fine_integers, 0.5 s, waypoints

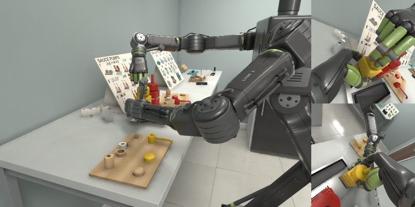R 544 48 148, 0 0 -100, -35 94 0, 47, tips 14 16 124, 24 78 126, 6 78 125, -10 41 58, -21 41 52. L 544 56 77, -16 -93 -32, -99 16 3, 51, tips 15 -15 124, 24 -81 126, 7 -81 126, -10 -43 56, -22 -42 51. Base. Camera 232 896 372, 27 -91 -31, -96 -29 0
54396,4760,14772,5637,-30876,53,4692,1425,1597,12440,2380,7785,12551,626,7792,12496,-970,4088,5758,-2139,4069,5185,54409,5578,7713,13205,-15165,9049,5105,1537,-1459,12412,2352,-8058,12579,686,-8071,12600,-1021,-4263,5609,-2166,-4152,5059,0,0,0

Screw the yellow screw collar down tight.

54330,4640,14723,11,-31435,32,3179,1627,3255,12209,2312,6950,12457,613,7039,12336,-1066,4349,5543,-2106,4074,5165,54382,5600,7706,13196,-15162,9012,3655,1676,-3445,12041,2245,-6979,12419,649,-6836,12355,-1059,-4211,5588,-2123,-4154,5047,-5,11,0
